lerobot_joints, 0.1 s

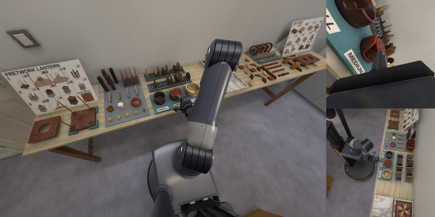R joints 26 53 132 -33 -79 -93, 465 -69 883, 96 12 -26, 26 3 97, 0. Torso joints 474. Base. Head -12 57. Camera 9 139 1486, 53 -11 -84, -20 -98 0
{"j1.pos": 26.5, "j2.pos": 52.9, "j3.pos": 132.0, "j4.pos": -32.9, "j5.pos": -79.2, "j6.pos": -92.9, "grip.pos": 0, "t1.pos": 474.3, "forward.pos": 0.0, "left.pos": 0.0, "turn_left.pos": 0.0, "pan.pos": -11.6, "tilt.pos": 57.3}

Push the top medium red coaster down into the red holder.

{"j1.pos": 26.0, "j2.pos": 53.1, "j3.pos": 131.5, "j4.pos": -32.4, "j5.pos": -78.9, "j6.pos": -92.6, "grip.pos": 0, "t1.pos": 474.3, "forward.pos": 0.2, "left.pos": 0.0, "turn_left.pos": 0.0, "pan.pos": -11.6, "tilt.pos": 57.3}
